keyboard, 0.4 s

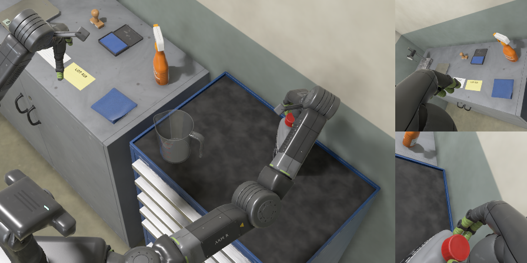R 291 1251 945, 0 100 0, -19 0 98, 31, tips 14 22 124, 24 69 125, 6 69 125, -10 43 56, -22 42 51. L -325 1000 939, 0 100 0, -1 0 -100, 96, tips 15 12 123, 21 -106 124, 4 -106 125, -13 -107 122, -28 -104 102. Camera 1480, 1 81 58, 100 -1 0

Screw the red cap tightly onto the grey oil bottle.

R> a1 f4 x15 thumb 1 -1 0
